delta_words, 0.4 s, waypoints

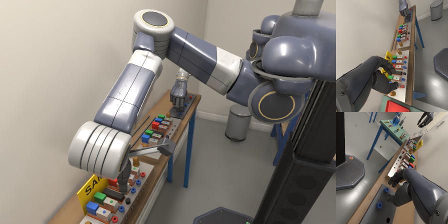R 77 531 909, 0 100 0, -29 0 -96, 27, tips 15 26 124, 24 68 126, 6 67 126, -10 40 66, -21 39 59. L -101 401 326, 0 100 0, 24 0 -97, 27, tips 15 -26 124, 24 -67 125, 6 -67 125, -10 -40 66, -21 -39 59. Base. Camera 581, 1 52 85, 100 -2 0

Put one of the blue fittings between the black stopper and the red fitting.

R down 27 near 3 tipaway 0 open 1t500500500i500500500m500500500r500500499l500500500 L right 0 open 1t500500500r500500499l500500500 B500500500
